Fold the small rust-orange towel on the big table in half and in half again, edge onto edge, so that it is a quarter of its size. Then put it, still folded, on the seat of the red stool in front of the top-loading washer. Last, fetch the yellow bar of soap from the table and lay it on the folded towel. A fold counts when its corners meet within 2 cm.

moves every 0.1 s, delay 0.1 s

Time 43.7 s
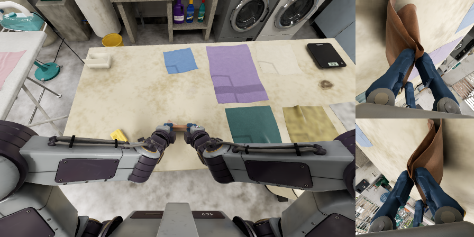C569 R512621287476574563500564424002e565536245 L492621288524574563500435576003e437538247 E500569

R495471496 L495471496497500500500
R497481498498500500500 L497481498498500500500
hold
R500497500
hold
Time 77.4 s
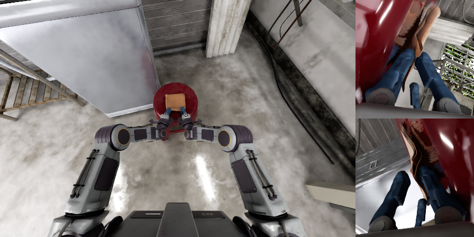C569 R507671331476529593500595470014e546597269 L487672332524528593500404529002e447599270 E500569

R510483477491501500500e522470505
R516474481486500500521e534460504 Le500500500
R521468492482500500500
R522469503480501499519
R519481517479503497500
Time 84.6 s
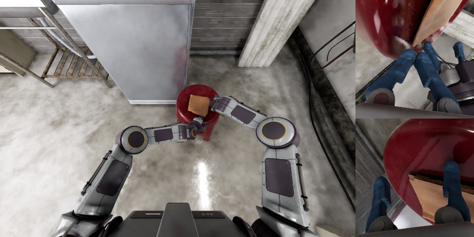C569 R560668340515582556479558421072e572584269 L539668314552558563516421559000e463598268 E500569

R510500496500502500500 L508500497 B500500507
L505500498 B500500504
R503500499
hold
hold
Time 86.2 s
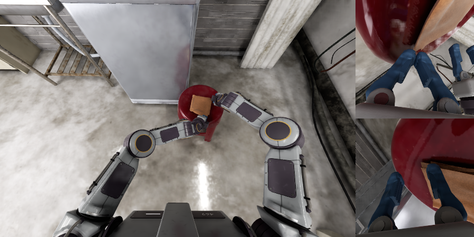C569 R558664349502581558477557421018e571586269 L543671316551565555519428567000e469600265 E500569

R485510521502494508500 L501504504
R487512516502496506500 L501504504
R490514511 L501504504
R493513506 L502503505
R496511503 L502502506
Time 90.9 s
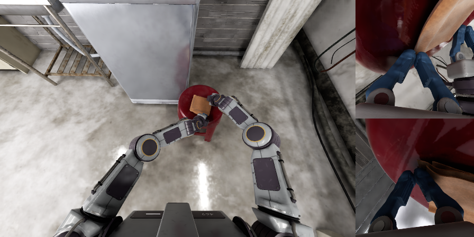C569 R554674352492579560477558422000e568596269 L544673320551565556519428567000e472604263 E500569

R500501499
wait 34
L500501499
L500503499
R500501498 L500504499
R500501497
R500501496
R501501495 L500503499
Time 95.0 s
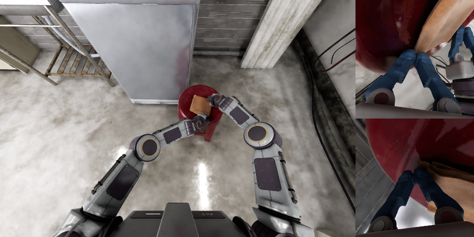C569 R554674352492579560477557421000e568596269 L544673320551565556519428567000e472604263 E500569

R501501495 L500502499
R501501495
R501501495
hold
R501502497
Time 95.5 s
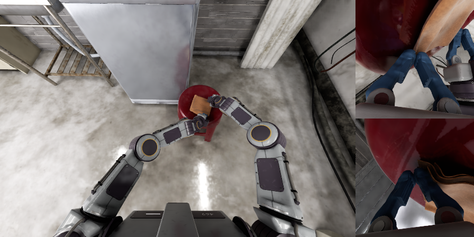C569 R554674350492579560477557421000e570594269 L544673320551565556519428567000e472604263 E500569

R500502498
hold
hold
L498496494499498499514
L495491489497496497513
L493487488495491494500
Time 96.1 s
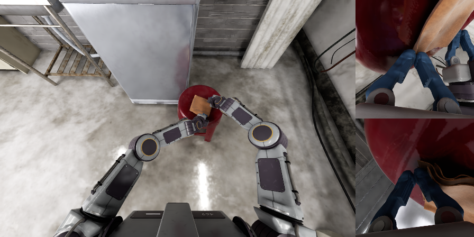C569 R555674350492579560477558422000e570594269 L543672318551565556516429568001e471602264 E500569

L493486491493487491522
L493487494491484489500
L493487496490483488519
L493488497489482488500
L493490498489482488514
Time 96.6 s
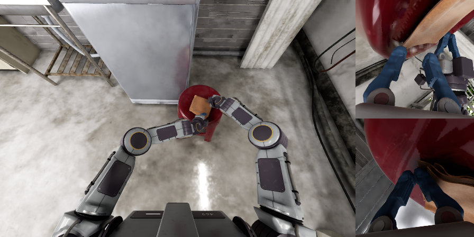C569 R555674350492579560477558422000e570594269 L540667316548565559492436577031e465599267 E500569

L495493500490482488500
L495497501490482488506
L496500503490482488500e495512499
L496501504490482487508
L497502504490482487500
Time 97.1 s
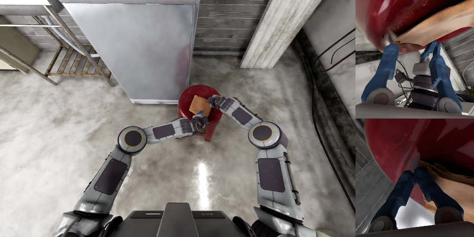C569 R555674350492579560477558422000e570594269 L538665317544566561459454579049e462602267 E500569

L496501505490482488508
L496501504490482488500
L496501504490482488507
L497501504490482488500
L497502504490482488507
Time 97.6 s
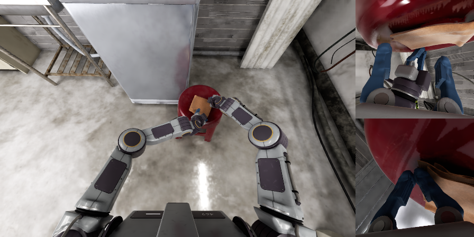C569 R555674350492579560477558422000e570594269 L537665319540567562436472571060e462606266 E500569

L497501504490482488500
L496502504490482488506
L496502504490483489500
L497503504491485490500
L499507505493488492500
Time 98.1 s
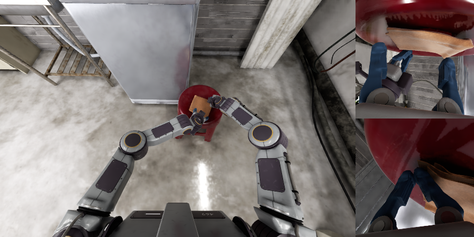C569 R555674350492579560477558422000e570594269 L536666321536570562417494555070e463609265 E500569

L500510506496492494500
L501510504
L500506502
hold
hold
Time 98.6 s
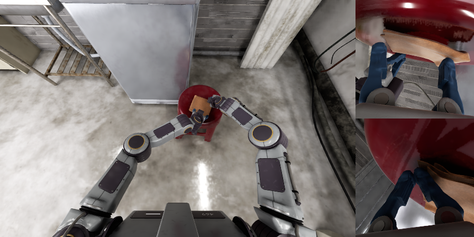C569 R555674350492579560477558422000e570594269 L536669323535570562413500549070e465610264 E500569

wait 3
L499502500500501501500
L499504501500503501500
L499505502500505501500
L499506502500505501500
L499507502500505501500
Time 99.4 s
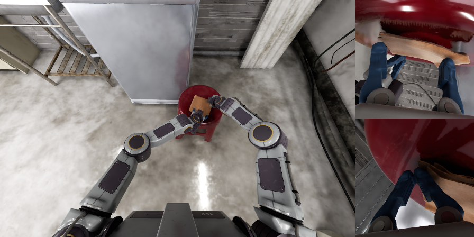C569 R555674350492579560477558422000e570594269 L535671324537571560415499553070e465610263 E500569

L499507501
L499507500
L499506500500501500500
L500506500
L500505499
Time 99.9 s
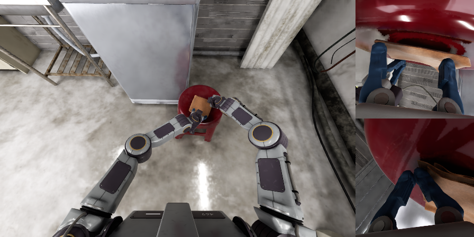C569 R555674350492579560477558422000e570594269 L535673325538571559417499555070e466611263 E500569

L500505499
L499505499
R500500499 L500500499
hold
hold
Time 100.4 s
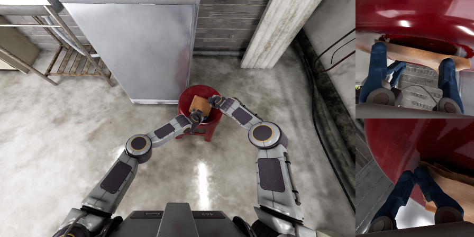C569 R555674350492579560477557421000e570594269 L535673325539571559417499556070e466611263 E500569

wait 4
L499501500
L499502500
L499503500
hold
hold
hold
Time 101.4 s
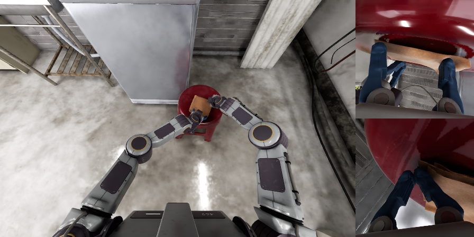C569 R555674350492579560477557421000e570594269 L535674325539571559417499556071e466611263 E500569

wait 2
L499503499
hold
R501501500 L499502499
R502502500
R503502498
R503502497
R503502496
R503502495 L499503499
